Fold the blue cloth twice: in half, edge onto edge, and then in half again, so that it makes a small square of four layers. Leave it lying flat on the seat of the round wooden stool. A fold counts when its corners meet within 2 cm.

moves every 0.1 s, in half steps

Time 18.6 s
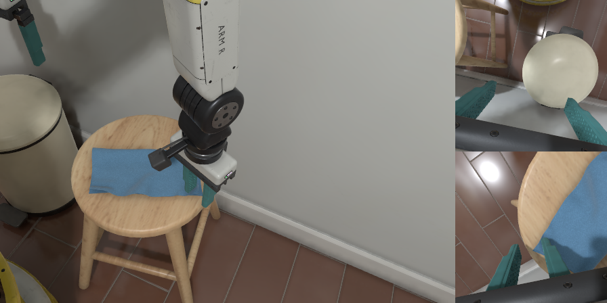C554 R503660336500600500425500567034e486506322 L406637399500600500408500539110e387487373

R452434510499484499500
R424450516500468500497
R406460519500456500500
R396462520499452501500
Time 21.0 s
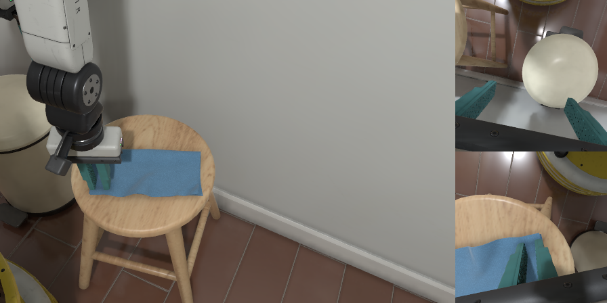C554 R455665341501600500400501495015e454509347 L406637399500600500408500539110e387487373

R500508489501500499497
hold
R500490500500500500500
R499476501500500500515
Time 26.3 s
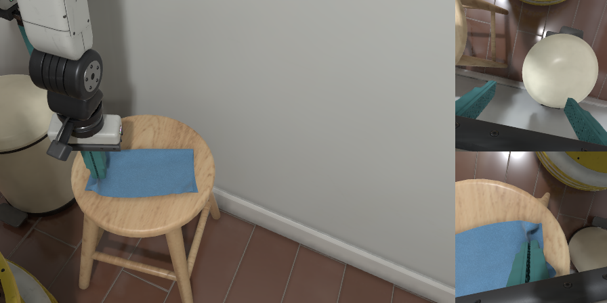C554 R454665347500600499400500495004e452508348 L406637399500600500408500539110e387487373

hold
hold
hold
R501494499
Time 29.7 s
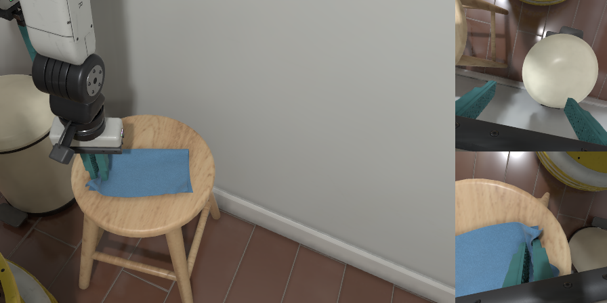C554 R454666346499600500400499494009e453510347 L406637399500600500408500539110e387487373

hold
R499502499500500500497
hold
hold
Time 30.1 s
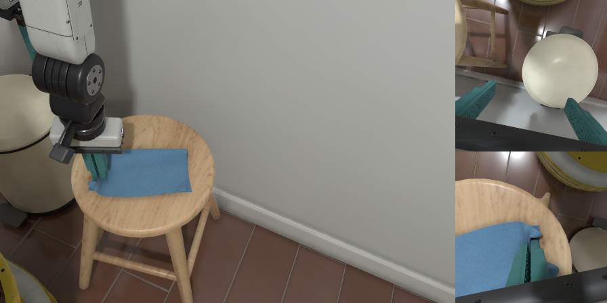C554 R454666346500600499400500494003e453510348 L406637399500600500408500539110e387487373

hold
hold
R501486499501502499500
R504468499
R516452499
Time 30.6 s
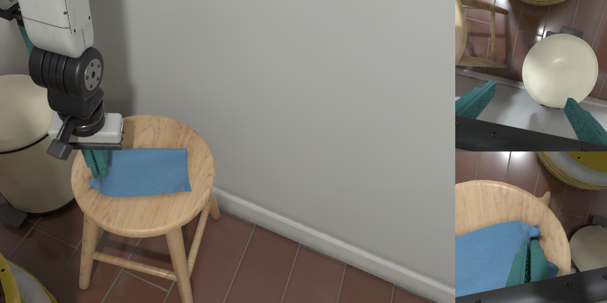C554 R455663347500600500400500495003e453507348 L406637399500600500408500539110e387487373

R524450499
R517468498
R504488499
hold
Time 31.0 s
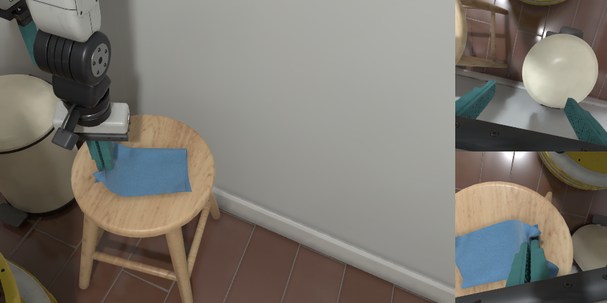C554 R458656346500600500400500495003e456500346 L406637399500600500408500539110e387487373

hold
hold
R520482501
R540466501
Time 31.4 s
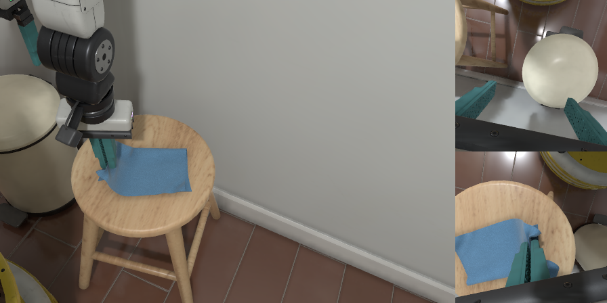C554 R461653347500600500400500495003e457498346 L406637399500600500408500539110e387487373

R552466500
R557476502
R557488502
R551496502
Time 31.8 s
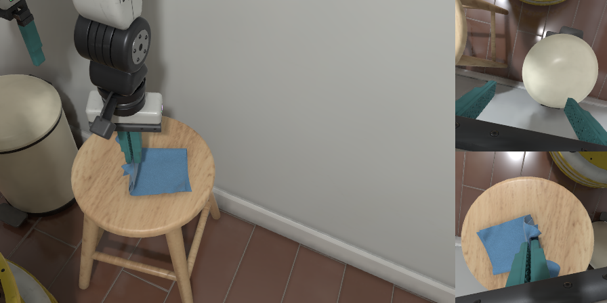C554 R472649347500600500400500495003e466494339 L406637399500600500408500539110e387487373

R531498501
hold
hold
hold
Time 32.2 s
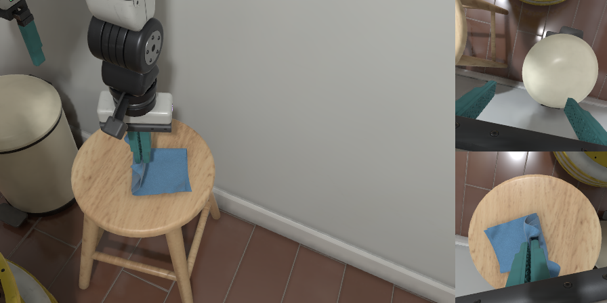C554 R476649348500600500400500495003e469494337 L406637399500600500408500539110e387487373

hold
R517512498500498500500
R534528496500496500500
R537538496500496500500
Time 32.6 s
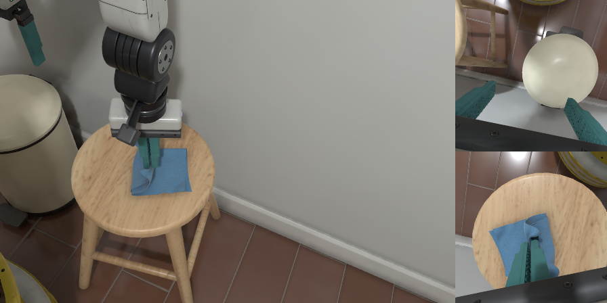C554 R481654347500600500400500493003e472497335 L406637399500600500408500539110e387487373

R530542497501496499500
R521544497501496499500
R514540498500496500537
R507524499
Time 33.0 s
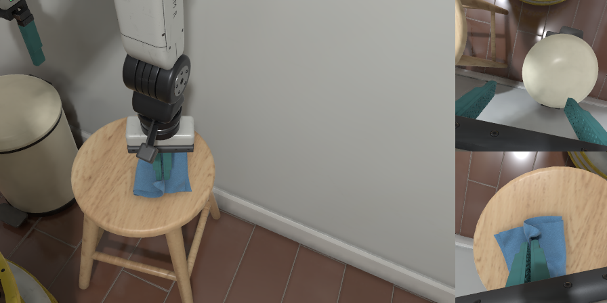C554 R485663347500600499400500490003e476507332 L406637399500600500408500539110e387487373

R500506500501500499500
hold
hold
hold
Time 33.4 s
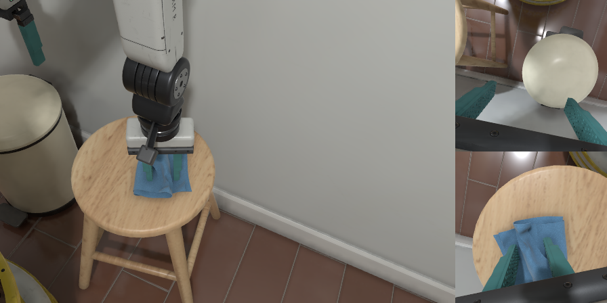C554 R485663347500600500400500490040e475508333 L406637399500600500408500539110e387487373

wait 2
R500504503
R503508506
R512506508
R524502511
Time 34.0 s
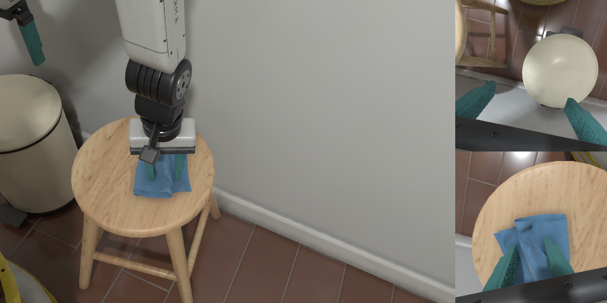C554 R487665348500600500400500490040e476510332 L406637399500600500408500539110e387487373

R528496509
R528490507
R528486504
R530488502
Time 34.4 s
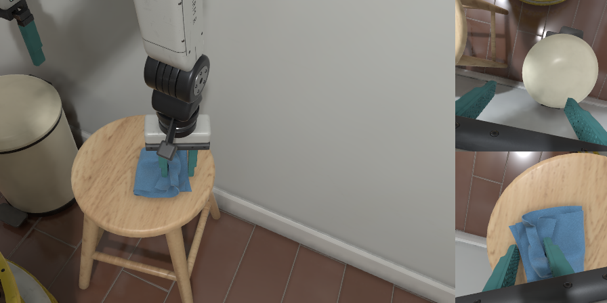C554 R492664350500600500400500490040e479510329 L406637399500600500408500539110e387487373

R530494502
R528502501
R517512501
R504518499
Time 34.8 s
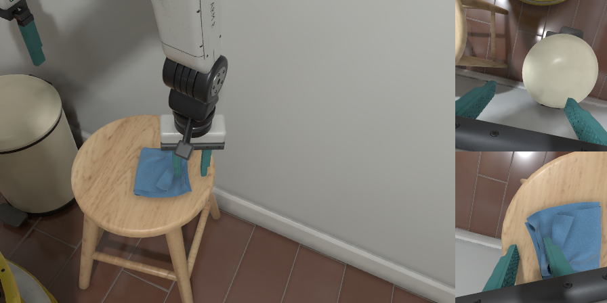C554 R499664350500600500400500490040e482513326 L406637399500600500408500539110e387487373

R499512499
hold
hold
hold
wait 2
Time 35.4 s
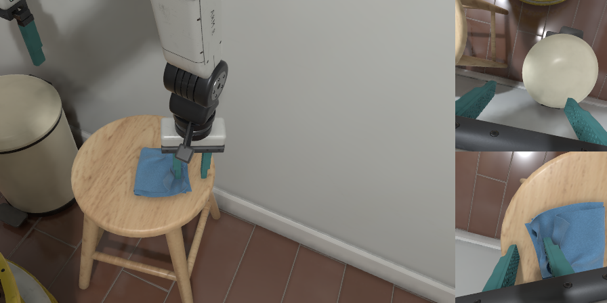C554 R499666350500600500400500491040e482514325 L406637399500600500408500539110e387487373

R500484500
R500466500
R496452498
R489450497500500500492
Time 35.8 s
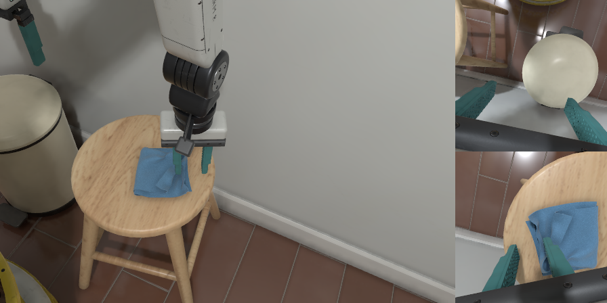C554 R499660350500600500400500490040e482508326 L406637399500600500408500539110e387487373

R472460491
R457474483
R447490478
R448500480
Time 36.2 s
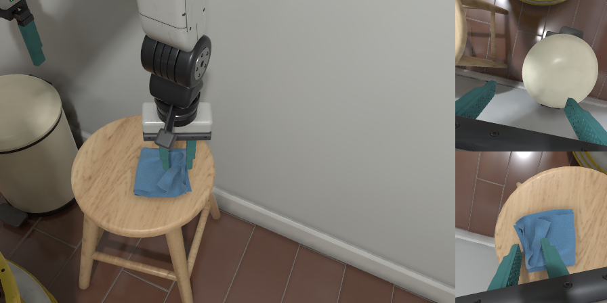C554 R492654348500600501400500490032e479500329 L406637399500600500408500539110e387487373

R468502486500500500492
hold
R499500499499500501492
hold
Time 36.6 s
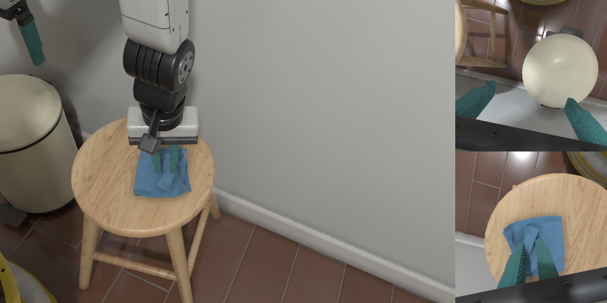C554 R487654346500600501400500490017e477500331 L406637399500600500408500539110e387487373

R499498499
hold
hold
hold
R516496526501500499526
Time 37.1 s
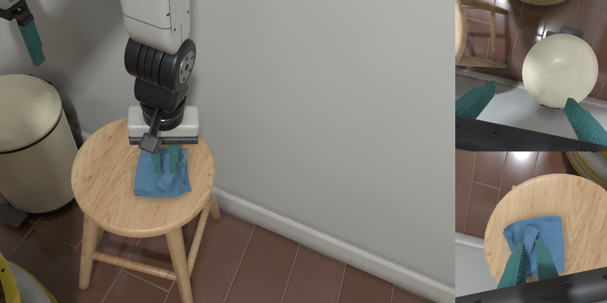C554 R487654346500600500400500490016e477500331 L406637399500600500408500539110e387487373

R531496553
R529504558
R521514546
R512524527500500500500
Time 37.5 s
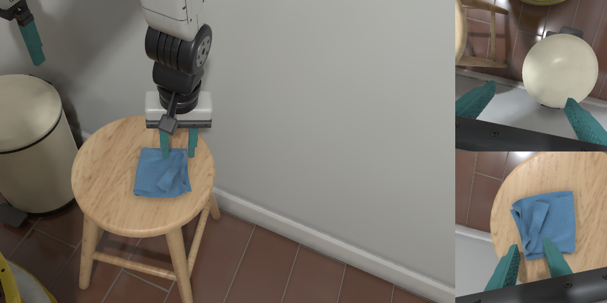C554 R493656357500600500400500490042e478504331 L406637399500600500408500539110e387487373

R505532509
R501530501
R499522501
R499512499
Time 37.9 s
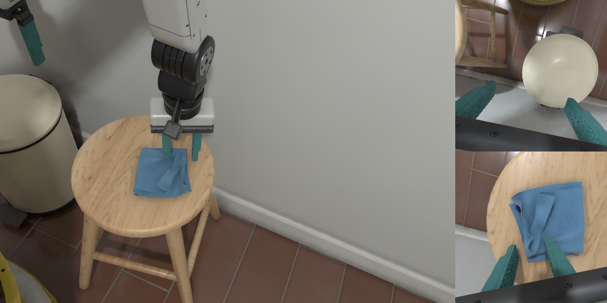C554 R493662358500600500400500490042e477512330 L406637399500600500408500539110e387487373

hold
R499498499
R497498500500500500492
hold
R499498499
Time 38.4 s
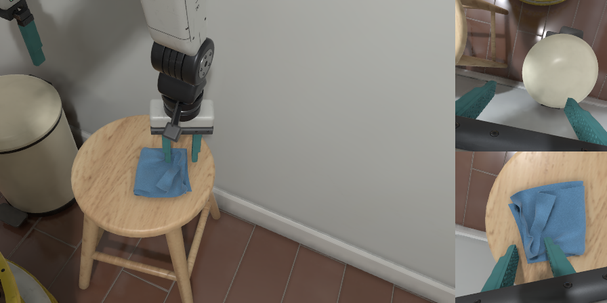C554 R493663358500600500400500490042e477512330 L406637399500600500408500539110e387487373

hold
R500498500500500500492
hold
R499498499500500500492
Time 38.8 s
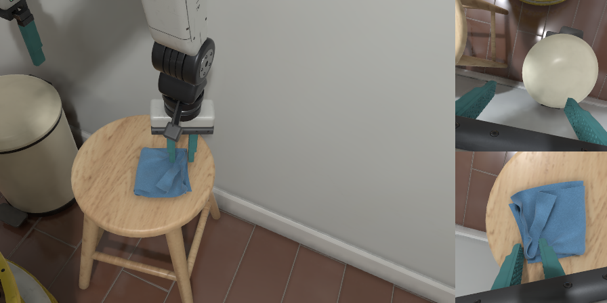C554 R493663358500600500400500490026e478512330 L406637399500600500408500539110e387487373

hold
R499498499501500499492
hold
R499498499500500500496
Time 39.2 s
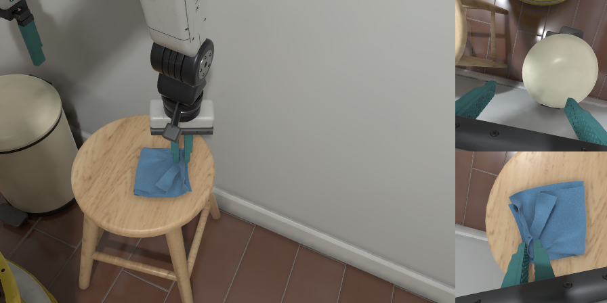C554 R493663358500600501400500490010e477512330 L406637399500600500408500539110e387487373

hold
R499498499500500500497
hold
hold
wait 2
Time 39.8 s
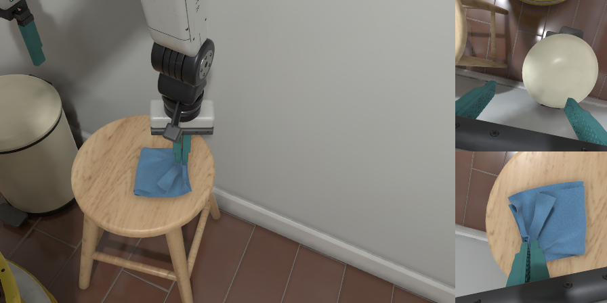C554 R493663358500600500400500491003e478512330 L406637399500600500408500539110e387487373

R496488501
R493476504
R491472508499504499500
R490474510499508499500
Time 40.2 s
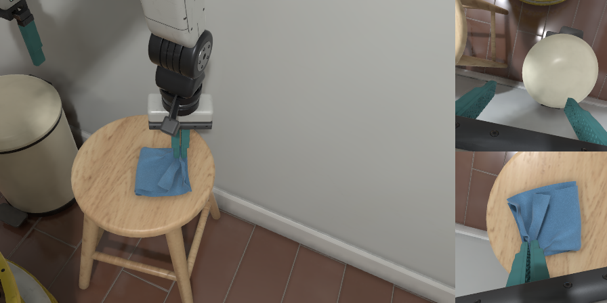C554 R492659359500600500400500492003e477508332 L406637399500600500408500539110e387487373

R494488511500510500500
R502504511500508500500
R504522507500506500500
R504528502500506500500
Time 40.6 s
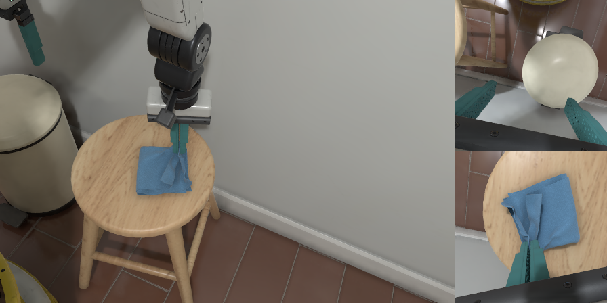C554 R492660361500600500400500498003e475510333 L406637399500600500408500539110e387487373

R503520497
hold
R499498499501500499500
hold
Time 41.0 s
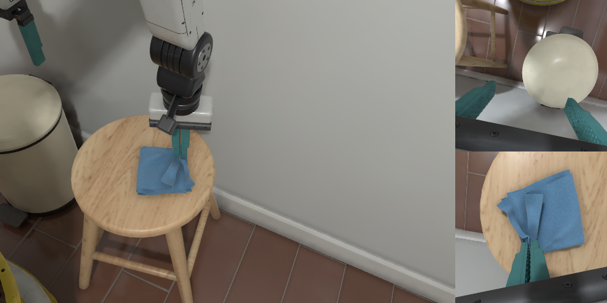C554 R493663361500600500400500499003e475513332 L406637399500600500408500539110e387487373

hold
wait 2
R499496499
R496486498
R493476496
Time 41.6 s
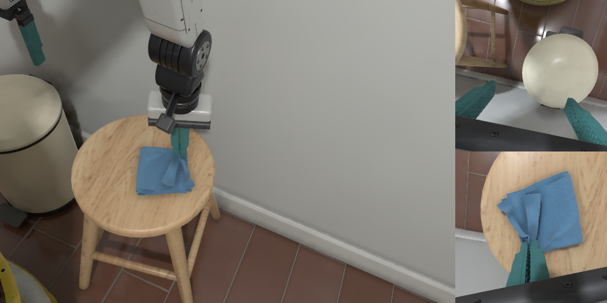C554 R492661361500600500400500499003e475511332 L406637399500600500408500539110e387487373

R492472494500498500500
R492476491500494500500
R495492491499494501500
R503508494500496500500
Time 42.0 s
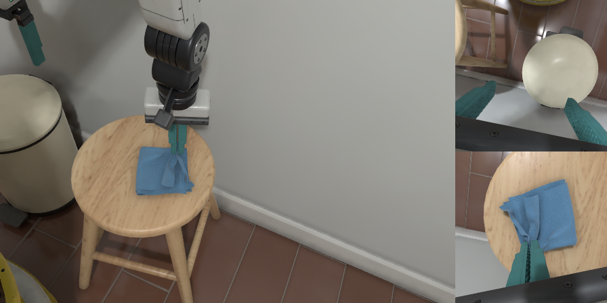C554 R491658359500600500400500496003e476507332 L406637399500600500408500539110e387487373

R506522497
R508528500
R503518500
R501504501
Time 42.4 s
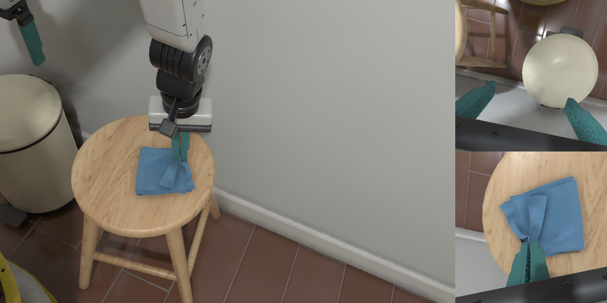C554 R493663360500600500400500496003e476512331 L406637399500600500408500539110e387487373

hold
R499498499
hold
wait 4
R493482498
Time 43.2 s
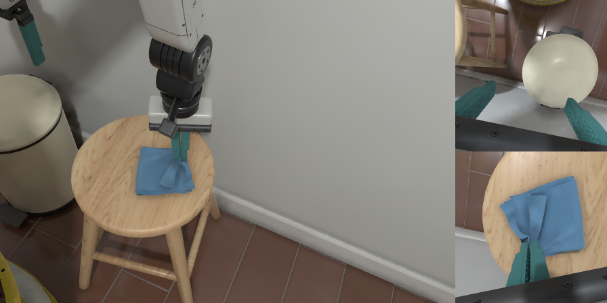C554 R493663360500600500400500496003e476512332 L406637399500600500408500539110e387487373

R486468499
R477462496
R470464495
R468468497
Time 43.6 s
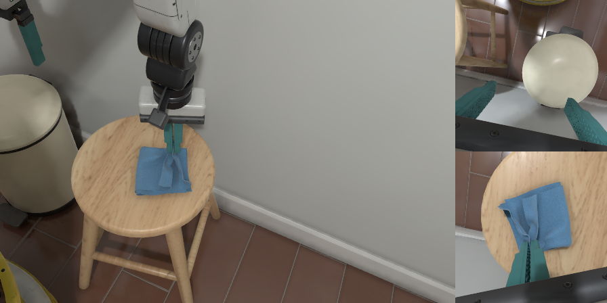C554 R488656359500600501400500496003e474504334 L406637399500600500408500539110e387487373

R470478498
R482488498
hold
hold
